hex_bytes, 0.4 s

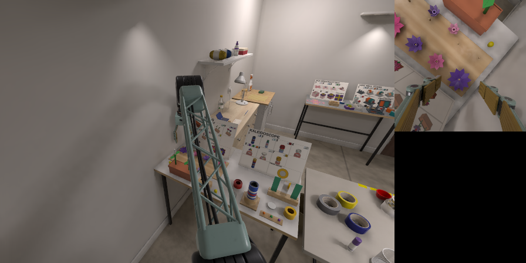R -111 759 1134, -2 100 -2, -100 -2 -1, 109. Base. Camera 884, 0 51 86, 100 0 0

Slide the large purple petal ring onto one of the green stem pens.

7A77EE9C07F080871760B800800800
